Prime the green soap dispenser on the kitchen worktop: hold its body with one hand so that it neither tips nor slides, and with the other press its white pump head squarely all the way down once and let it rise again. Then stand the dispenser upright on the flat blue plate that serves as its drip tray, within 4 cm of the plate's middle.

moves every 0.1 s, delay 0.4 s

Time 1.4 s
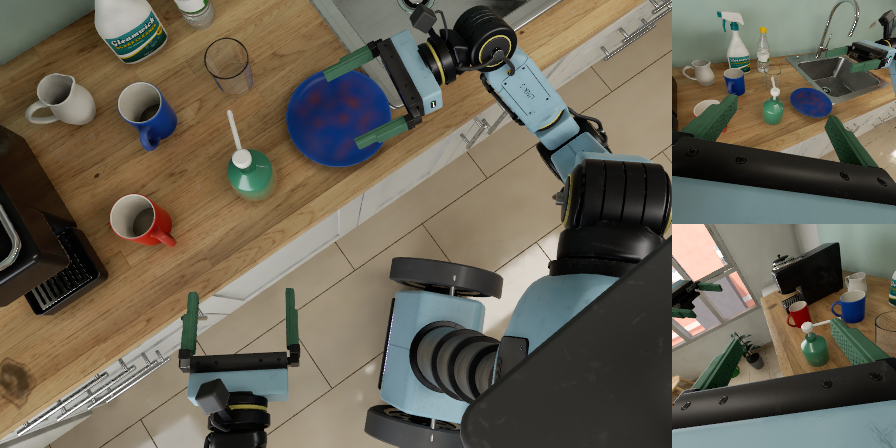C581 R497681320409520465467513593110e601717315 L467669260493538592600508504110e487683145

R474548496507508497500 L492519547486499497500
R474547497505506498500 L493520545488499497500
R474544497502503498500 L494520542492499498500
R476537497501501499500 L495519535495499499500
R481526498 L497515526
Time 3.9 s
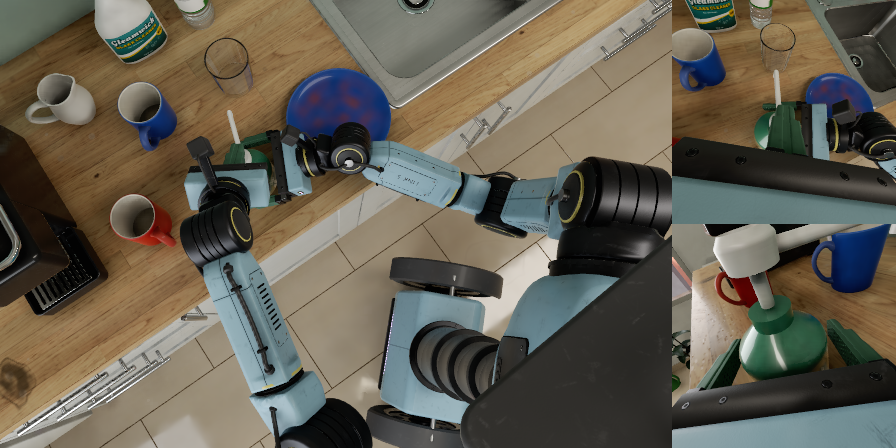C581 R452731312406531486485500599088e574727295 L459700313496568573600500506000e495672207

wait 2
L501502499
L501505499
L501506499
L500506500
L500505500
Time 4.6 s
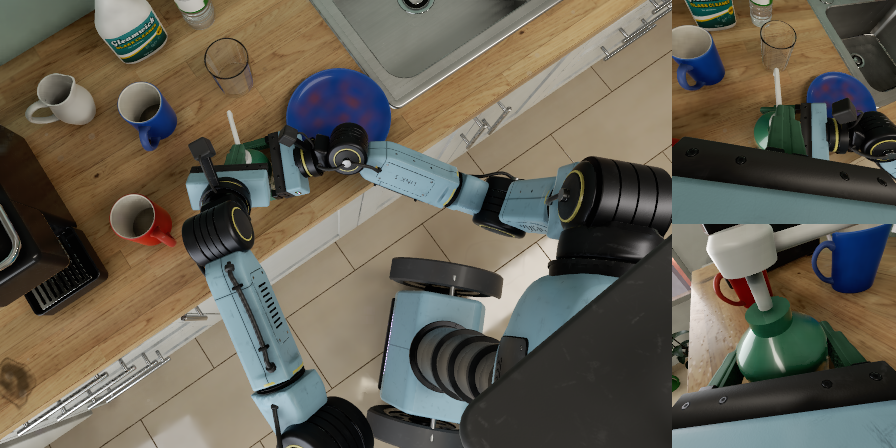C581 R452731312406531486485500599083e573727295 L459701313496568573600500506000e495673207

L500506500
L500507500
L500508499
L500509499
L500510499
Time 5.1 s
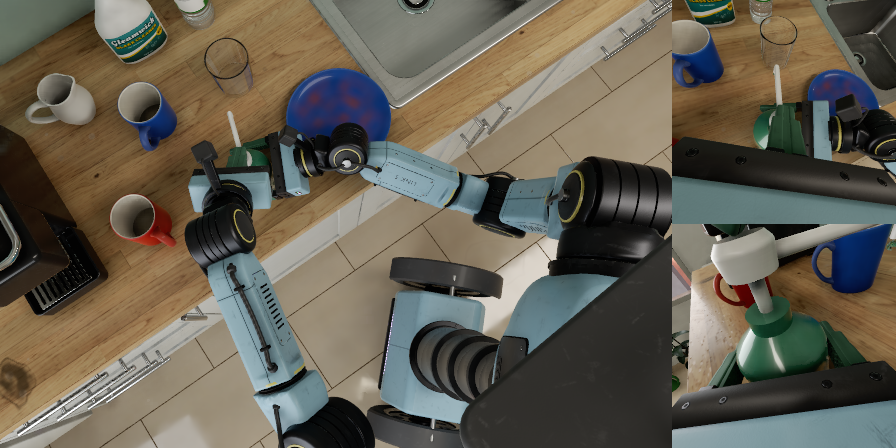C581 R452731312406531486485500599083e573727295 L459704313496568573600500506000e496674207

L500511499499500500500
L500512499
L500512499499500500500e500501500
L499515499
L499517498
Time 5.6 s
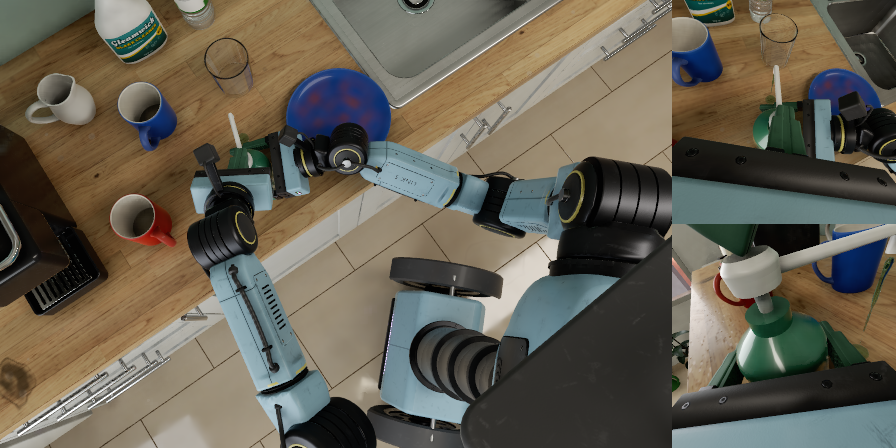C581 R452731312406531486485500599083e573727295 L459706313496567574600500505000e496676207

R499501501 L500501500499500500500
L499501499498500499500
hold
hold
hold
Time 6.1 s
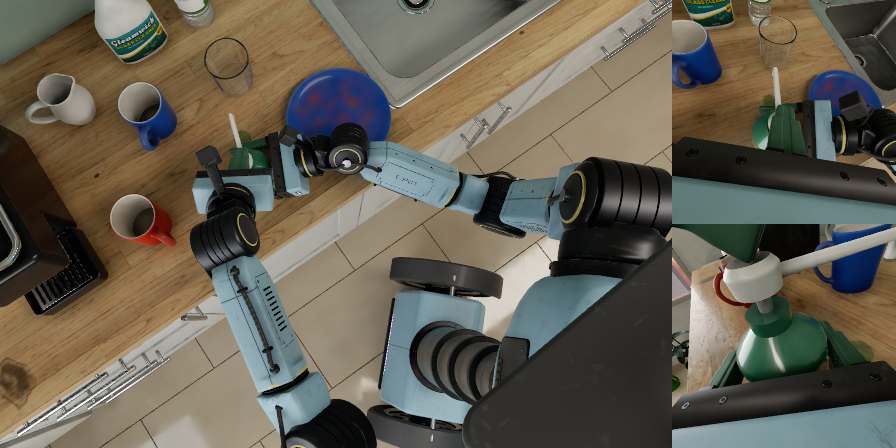C581 R452731312406531486485500599083e573727295 L459706314496565575600501505000e496676206

hold
L499500498497500500500
L499493498
L499487499
L500483500
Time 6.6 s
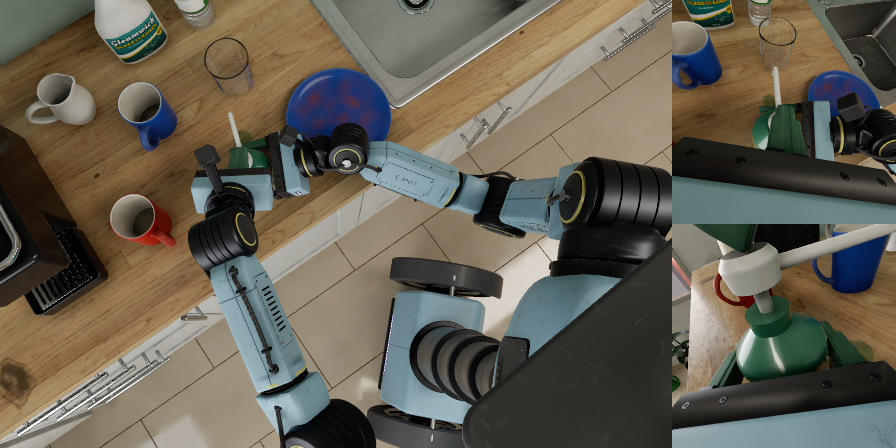C581 R452731312406531486485500599083e573727295 L459705314496566575600500505000e496675207

L500480500
L500480500
L500487501
L500496501
hold
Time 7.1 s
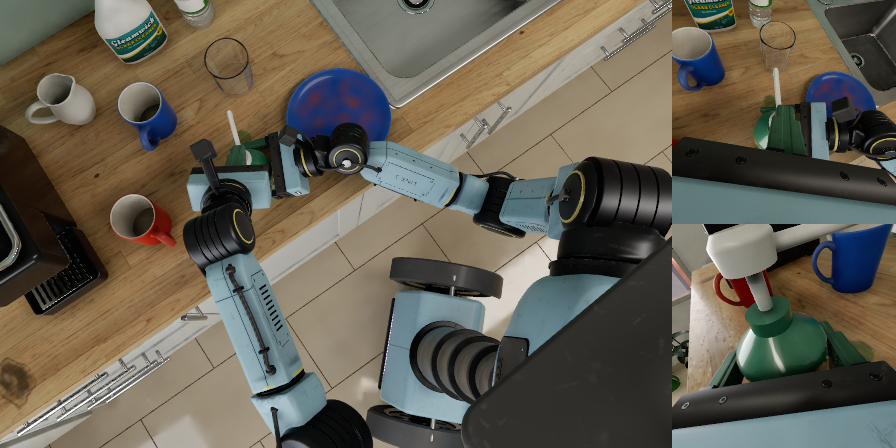C581 R452731312406531486485500599083e573727295 L459699313496568574600501505000e494672207

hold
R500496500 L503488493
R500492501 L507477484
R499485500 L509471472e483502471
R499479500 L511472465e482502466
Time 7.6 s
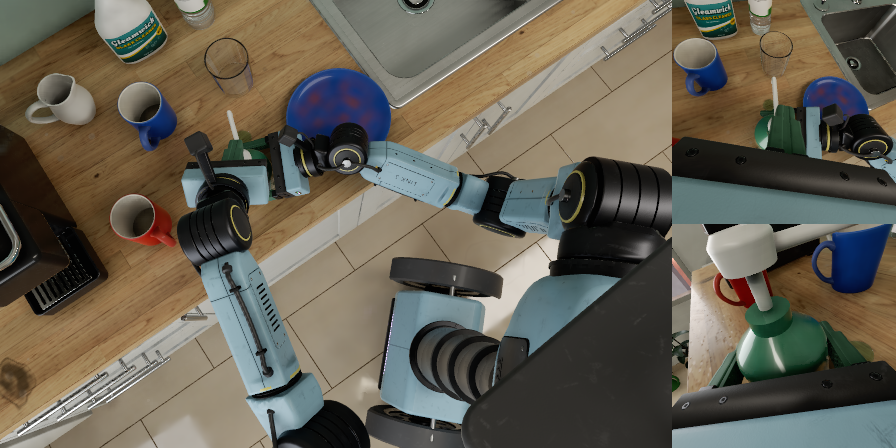C581 R452731312406531486485500599083e573727295 L459694313496568573600501505000e494670207

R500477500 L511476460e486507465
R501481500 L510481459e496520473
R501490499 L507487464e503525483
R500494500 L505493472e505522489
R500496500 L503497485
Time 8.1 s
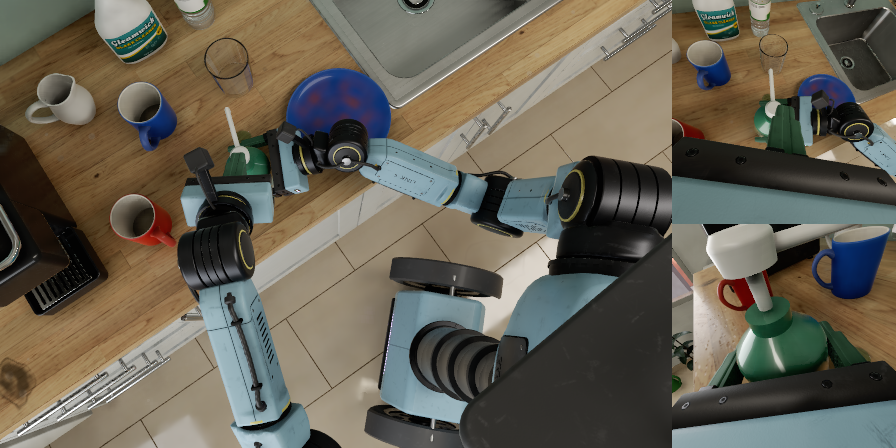C581 R451725313406530486486500599083e572726296 L463682301495568573600501505000e486672192

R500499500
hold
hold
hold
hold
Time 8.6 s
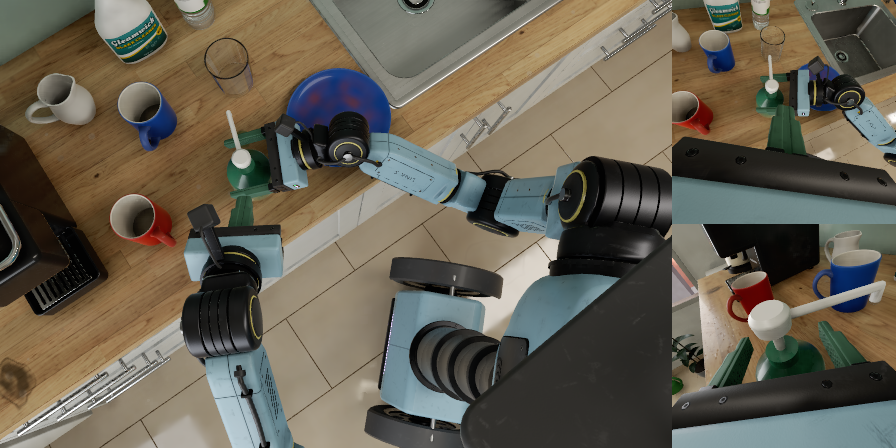C581 R452720312406531486486500599082e571726296 L467677286496568574600501505000e487680186

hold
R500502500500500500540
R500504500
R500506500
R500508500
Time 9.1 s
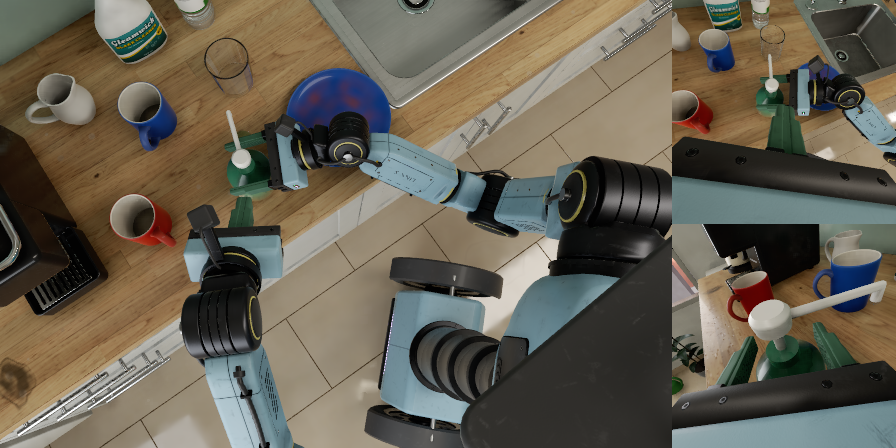C581 R452720312406531486486500599070e571726296 L466677286496568573600500505000e487680186

R500514499
R500520499
R500520500
R500514501500500500460
R500508500
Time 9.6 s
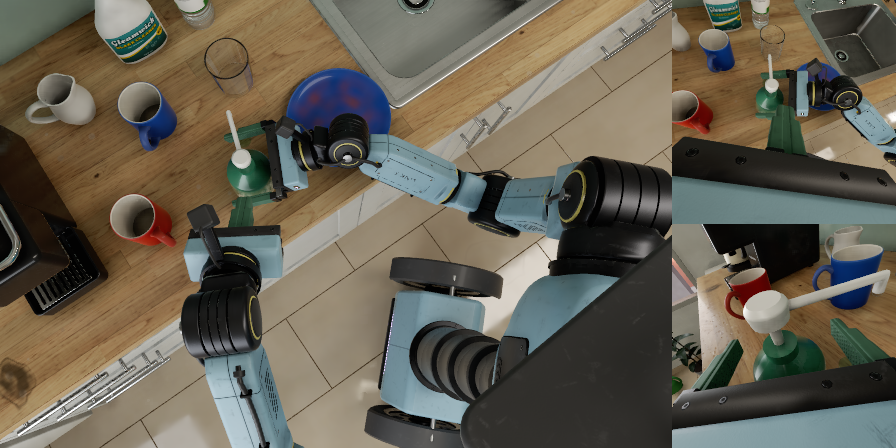C581 R451723312406531486485500599110e572726296 L466677286496568573600500505000e487680186

R500505500
hold
hold
hold
hold
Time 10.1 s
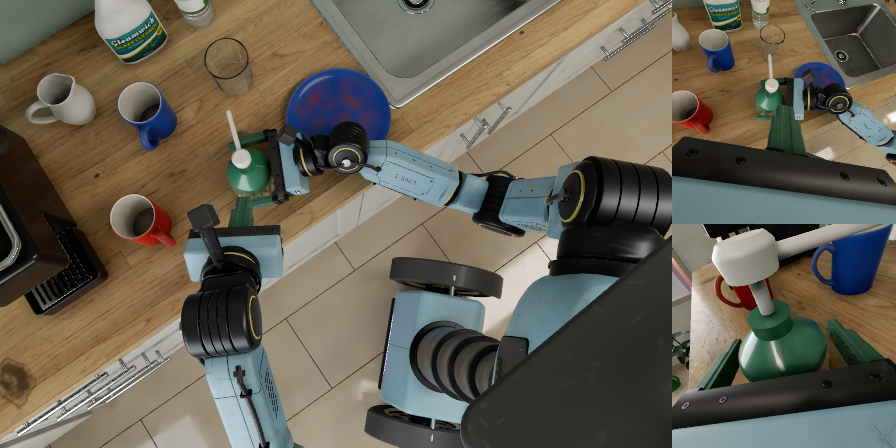C581 R451731312406531486485500599089e573727296 L466677287496568573600500505000e487680186

R500494500
R500487500
R500477500
R500474500 L500499499
R500475500
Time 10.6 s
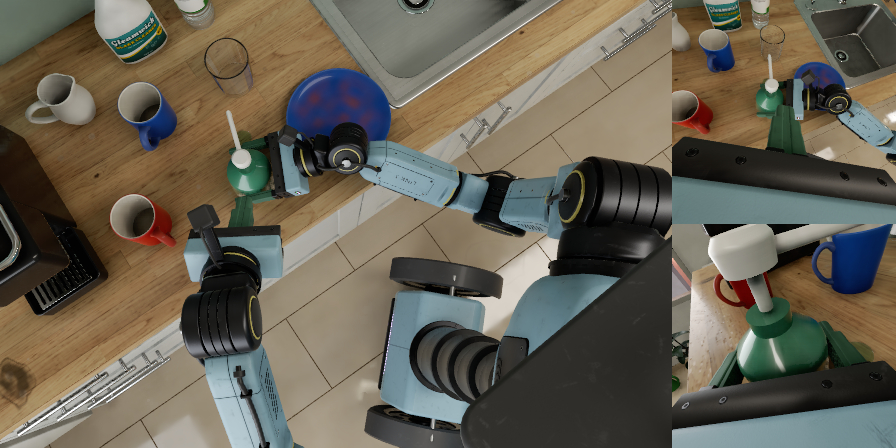C581 R451731312406531486485500599082e573727296 L466677286496568573600500505000e487680186

R500482500
R501490500
hold
hold
hold
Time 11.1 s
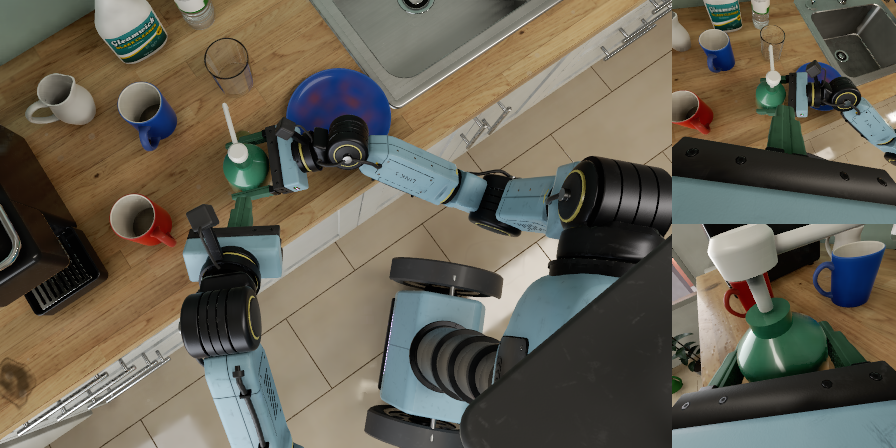C581 R451721312406531486485500599082e571726296 L466677286496568573600500505000e487680186

R506498504
R514498510500501500500
R524498518500504500500
R531499523500507500500
R536499528500509500500e529501495
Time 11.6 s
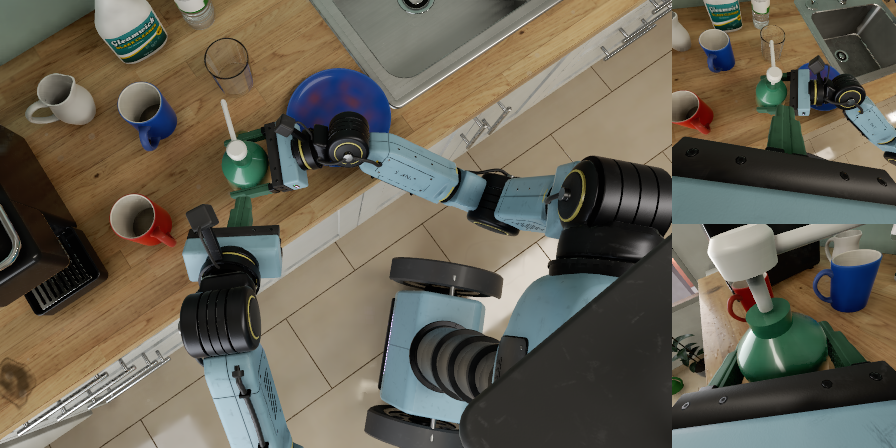C581 R452720312406531486485500599082e572726297 L466677286496568573600500505000e487680186

R539499531500509500500e531499494
R541499533500510500500
R542499533500510500500
R542500532500510500500
R540503531500509500500
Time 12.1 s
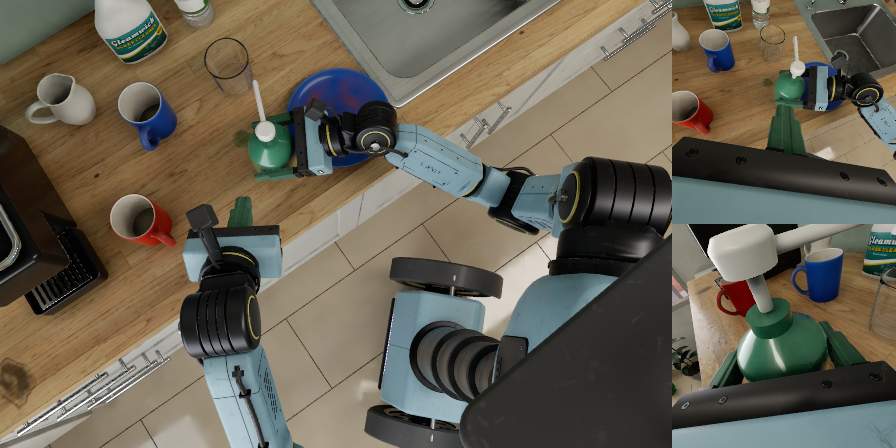C581 R467720324405531496496500600082e586726296 L466677286496568573600500505000e487680186

R531510523500506500500
R521515516500503500500
R511517508
R504514503
R501511500
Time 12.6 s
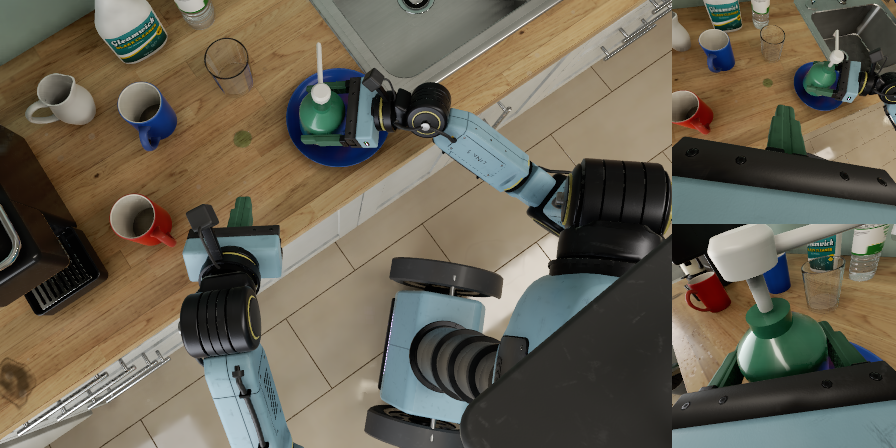C581 R488721341406531512513500599082e602723294 L466677286496568573600500505000e487680186

R501508500
R501504500
hold
hold
R501502500500500500528
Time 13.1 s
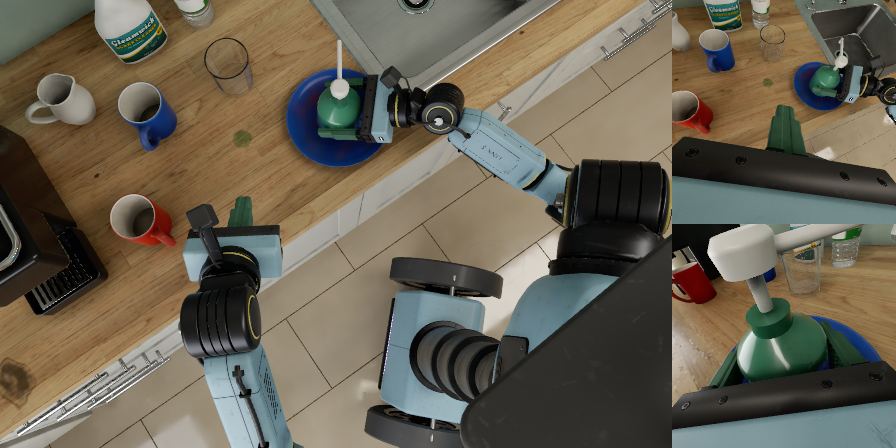C581 R492729344406531513514500599082e606722294 L466677286496568573600500505000e487680186

R501501499
R501500499
R503499499
R509497499
R517494498
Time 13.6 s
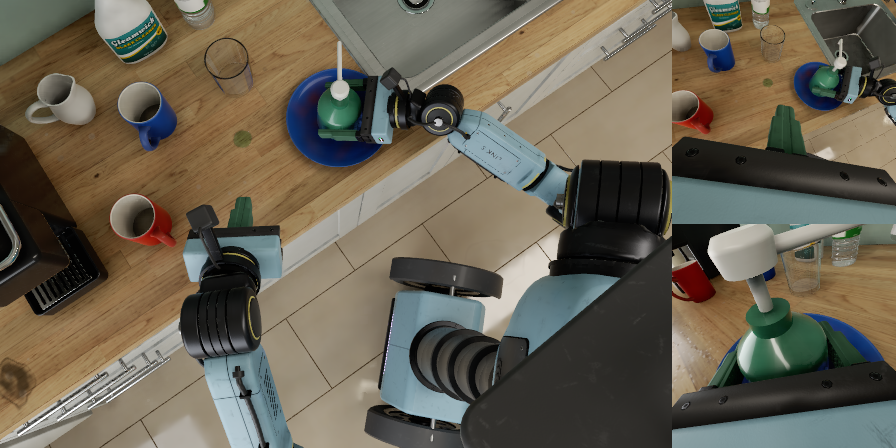C581 R492729344406530513514500599095e606722294 L466677286496568573600500505000e487680186

R530489496
R540484494
R544477494
R542472495500500500500
R538466495
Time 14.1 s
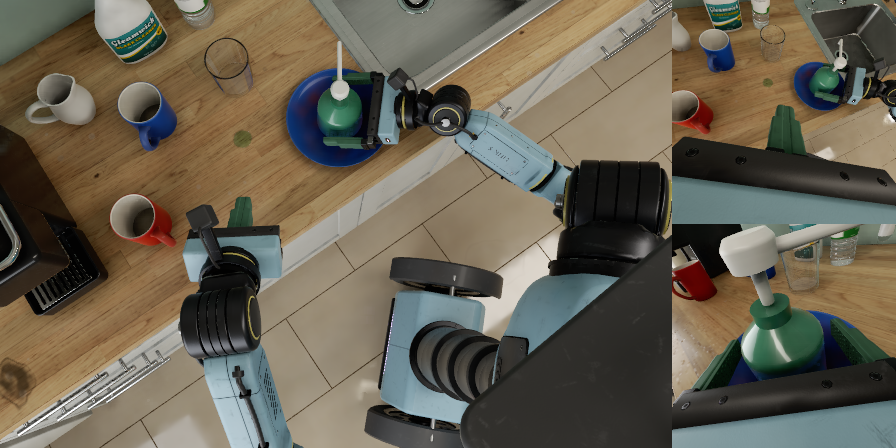C581 R498727343406531513514500599110e613719292 L466677286496568573600500505000e487680186

R532463496
R524467497
R516476498
R508487499
hold
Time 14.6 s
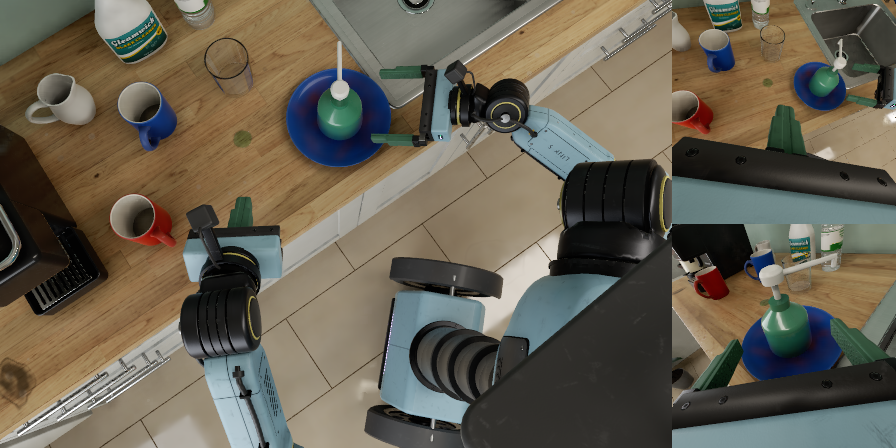C581 R520713340406531513514500599110e633707288 L466677286496568573600500505000e487680186

hold
hold
hold
hold
hold
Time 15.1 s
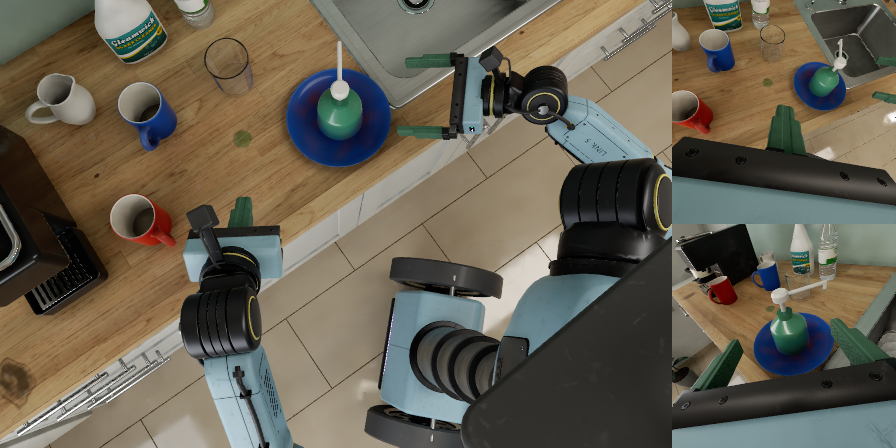C581 R526704339406531513514500599110e636704287 L466677286496568573600500505000e487680186

hold
hold
hold
hold
hold
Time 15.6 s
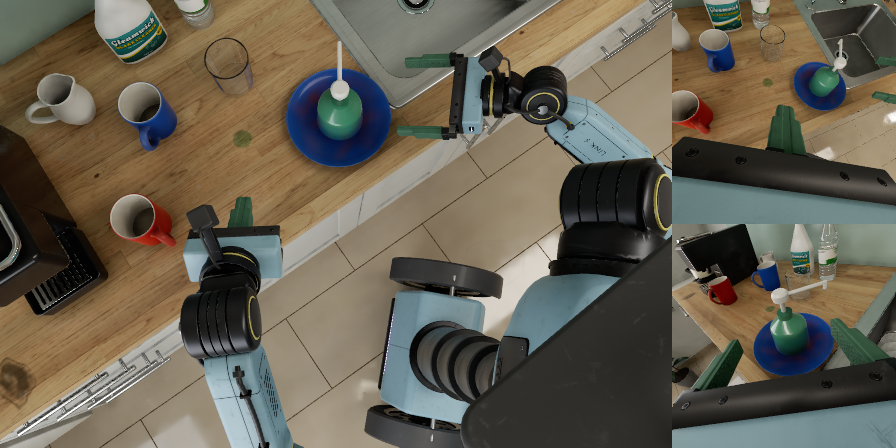C581 R526704339406531513514500599110e636704287 L466677286496568573600500505000e487680186

hold
hold
hold
hold
hold
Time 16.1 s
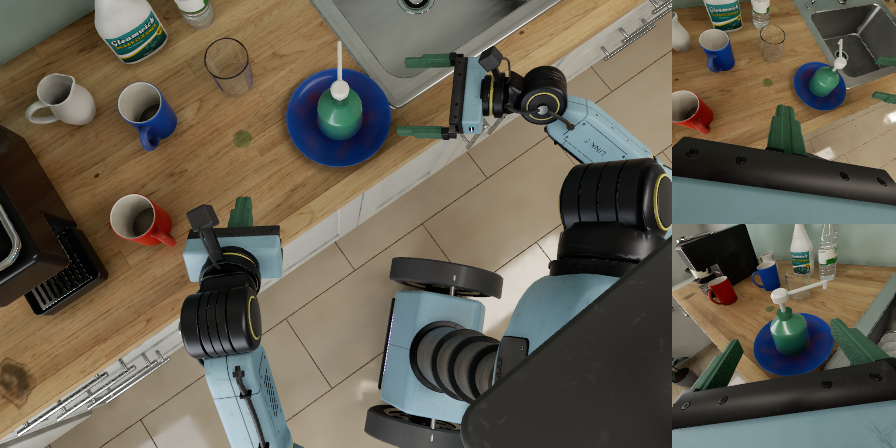C581 R526704339406531513514500599110e636704287 L466677286496568573600500505000e487680186

hold
hold
hold
hold
hold
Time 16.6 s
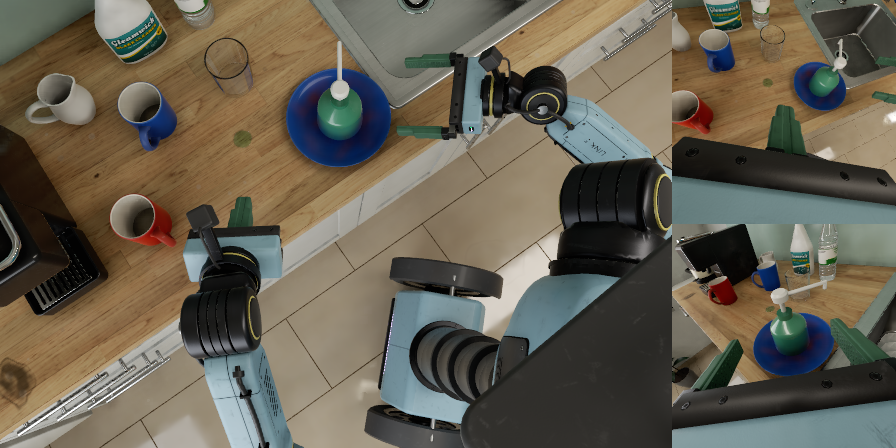C581 R526704339406531513514500599110e636704287 L466677286496568573600500505000e487680186

done
